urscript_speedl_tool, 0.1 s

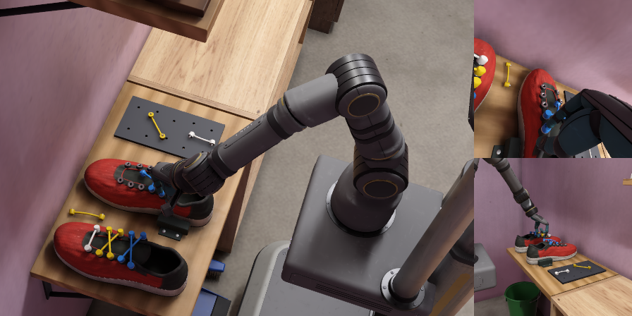R 5 1402 806, 4 100 -5, -62 6 78, 8, tips 13 26 105, 12 56 106, 6 37 62. Base. Camera 1515, 9 84 54, 99 -11 0

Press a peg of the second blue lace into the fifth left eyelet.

speedl(in_tool([-0.052, 0.042, -0.033, 0.00, 0.00, 0.00]), a=5)
rq_move(221)
set_thumb([0.000, 0.000, 0.000])
set_index([0.000, 0.000, 0.000])
set_middle([0.000, 0.000, 0.000])
set_base([0.000, 0.000, 0.00])
